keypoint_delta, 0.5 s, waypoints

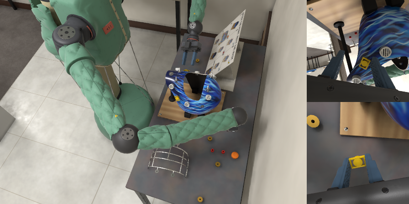R 269 1232 617, -2 94 34, 0 -34 94, 29. L 88 1150 967, -24 48 -85, 76 -45 -47, 54. Base. Camera 2044, -8 85 53, 100 10 0

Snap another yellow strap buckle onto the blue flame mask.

R449484444484441620502449555 L554542481424565549438513589
